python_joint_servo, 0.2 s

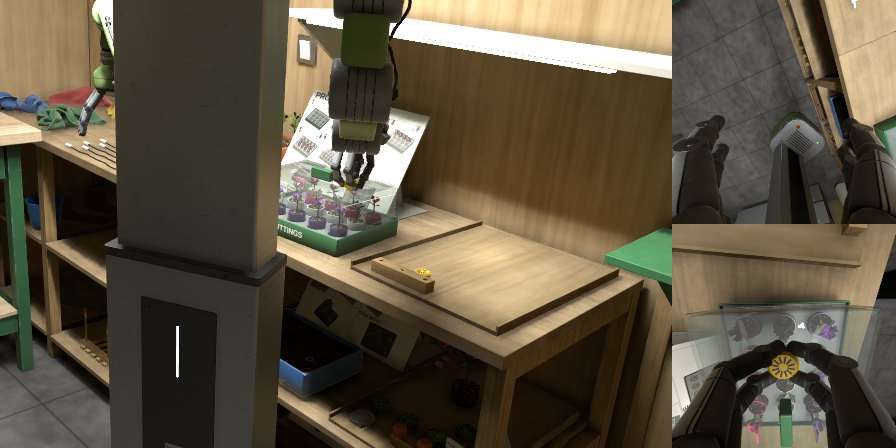R joints -17 -9 54 62 129 136 -14, 484 -74 979, 0 1 -100, -94 35 0, 1, tips 20 -6 144, 18 11 145, -18 13 145, -18 -15 145. L joints 46 -29 81 63 114 155 -163, 332 462 1059, 0 0 -100, 64 -77 0, 126, tips 18 74 147, 18 -74 147, -18 -74 147, -18 74 147. Torso joints 848. Base. Camera -1144 -560 1473, 90 29 -33, 33 -94 8
right.servo_j([-0.290, -0.156, 0.947, 1.080, 2.255, 2.378, -0.245])
right.gripper.move(0.001)
right.move_thumb(0.020, -0.006, 0.144)
right.move_index(0.018, 0.011, 0.145)
right.move_middle(-0.018, 0.013, 0.145)
right.move_ring(-0.018, -0.015, 0.145)
left.servo_j([0.807, -0.507, 1.418, 1.104, 1.984, 2.711, -2.840])
left.gripper.move(0.126)
left.move_thumb(0.018, 0.074, 0.147)
left.move_index(0.018, -0.074, 0.147)
left.move_middle(-0.018, -0.074, 0.147)
left.move_ring(-0.018, 0.074, 0.147)
torso.move(0.848)
base.move(0.000, 0.000, 0.000)

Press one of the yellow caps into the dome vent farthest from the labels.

right.servo_j([-0.287, -0.156, 0.942, 1.079, 2.255, 2.372, -0.244])
right.gripper.move(0.000)
right.move_thumb(0.019, 0.004, 0.138)
right.move_index(0.018, -0.012, 0.134)
right.move_middle(-0.018, -0.010, 0.134)
right.move_ring(-0.018, 0.009, 0.135)
left.servo_j([0.805, -0.509, 1.421, 1.105, 1.982, 2.712, -2.839])
